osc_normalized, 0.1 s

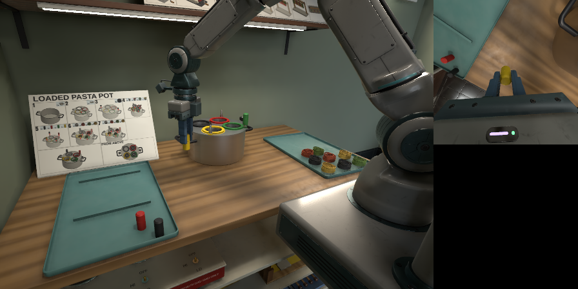R 481 323 1060, 0 0 -100, 65 -76 0, 21. Base. Camera -141 531 1308, 83 -42 -38, -44 -90 2

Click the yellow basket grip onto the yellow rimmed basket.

[0.092, -0.104, 0.065, 0.003, 0.000, -0.104, 1.00, 0.000, 0.000, 0.000]
